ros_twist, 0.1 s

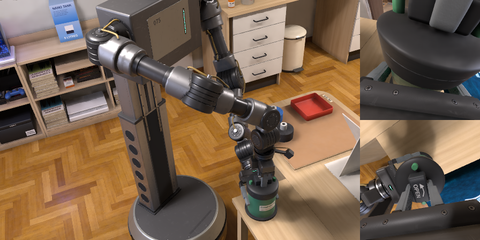R 570 -72 896, -1 0 -100, 72 -69 0, 32. L 574 -74 791, 72 -59 -37, -63 -78 1, 103. Base. Camera 1031 -922 1951, -55 56 -62, 76 64 -10

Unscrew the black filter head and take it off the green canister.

right_twist: {linear: {x: -0.003, y: -0.003, z: 0.002}, angular: {x: -0.01, y: -0.01, z: 1.42}}
right_gripper: {position: 0.020}
left_twist: {linear: {x: 0.000, y: 0.000, z: 0.000}, angular: {x: 0.01, y: -0.02, z: 0.02}}
left_gripper: {position: 0.090}
cmd_vel: {linear: {x: 0.000, y: 0.000}, angular: {z: 0.00}}
